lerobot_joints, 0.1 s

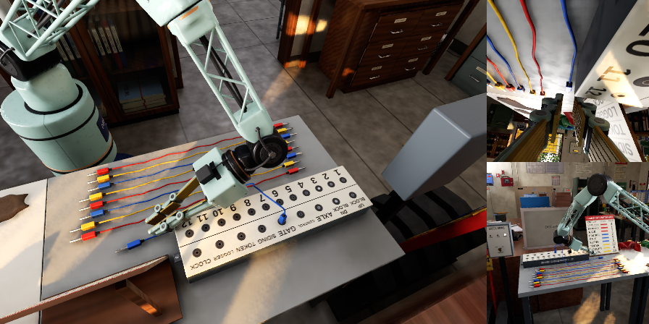R joints 49 52 92 -44 85 -28, 294 -659 70, -87 -5 -50, 6 -100 0, 19. Torso joints 15. Base. Camera 361 -997 700, 27 56 -79, 93 -38 5
{"j1.pos": 49.0, "j2.pos": 51.5, "j3.pos": 92.4, "j4.pos": -43.7, "j5.pos": 84.8, "j6.pos": -27.6, "grip.pos": 11, "t1.pos": 15.4, "forward.pos": 0.0, "left.pos": 0.0, "turn_left.pos": 0.0}

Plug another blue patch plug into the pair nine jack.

{"j1.pos": 49.3, "j2.pos": 51.6, "j3.pos": 92.8, "j4.pos": -43.6, "j5.pos": 84.2, "j6.pos": -27.4, "grip.pos": 11, "t1.pos": 15.4, "forward.pos": 0.0, "left.pos": 0.0, "turn_left.pos": 0.0}
